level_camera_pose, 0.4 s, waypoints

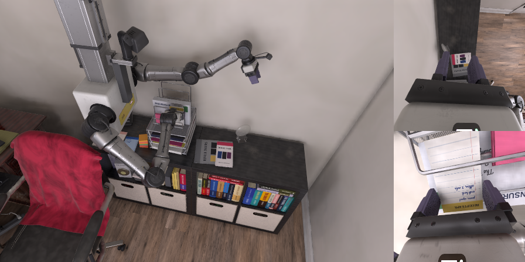R -114 1033 1105, 19 53 83, -98 0 22, 89. L 324 752 1084, 47 87 -17, -36 1 -93, 40. Base. Camera 2090, 1 73 68, 100 -1 0
R472758526519553583402500522089 L581688521547587483464501407040 B500500500

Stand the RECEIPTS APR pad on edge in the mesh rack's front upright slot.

R471763527519553583402500522079
